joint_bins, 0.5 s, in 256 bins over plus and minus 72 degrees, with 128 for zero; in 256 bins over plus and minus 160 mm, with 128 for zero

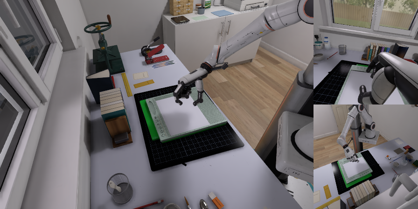R joints 115 29 108 47 74 -115, 51 -534 123, 50 11 -86, 52 -83 19, 33, tips 23 29 161, 22 104 162, 9 62 106, -14 57 94, -31 56 85. Torso joints 444. Camera 659 -327 731, -61 -40 -68, -48 87 -8

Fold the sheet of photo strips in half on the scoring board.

134 138 118 113 143 71 62 128 128 128 128 128 128 128 128 128 128 128 128 128 128 128 128
